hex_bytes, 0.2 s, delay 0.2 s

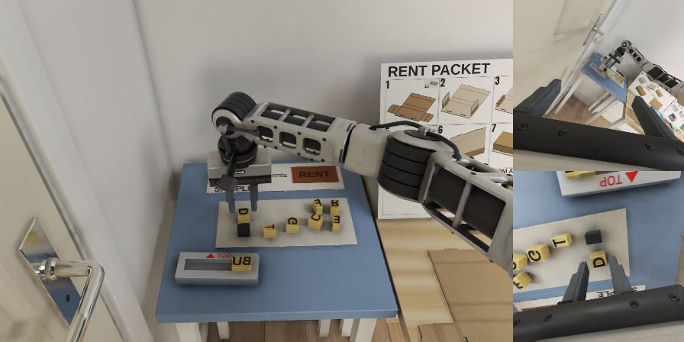R -50 600 586, 0 100 0, -100 0 -5, 31. L -99 340 -102, -13 29 95, 90 -37 23, 110. Camera 648, -3 66 75, 100 4 0

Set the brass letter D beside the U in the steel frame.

80B7FA829800800800B73800800800800800800000
